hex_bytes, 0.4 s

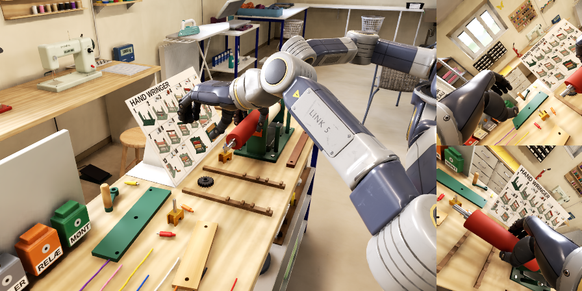R 87 392 865, 0 100 0, -92 0 40, 39, tips 17 20 124, 21 74 125, 4 73 125, -12 73 121, -27 72 109. L -30 288 642, -33 90 27, 70 43 -57, 42, tips 15 -18 124, 21 -75 125, 4 -75 125, -13 -76 122, -27 -78 109. Base. Camera 600, 0 47 88, 100 0 0

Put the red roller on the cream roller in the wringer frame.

6398283DE8017FF7F1BF88008008008008008008008008008008008008008008007FC7FE8038008008008FD800800800800800800800800800800800800800800800800800800
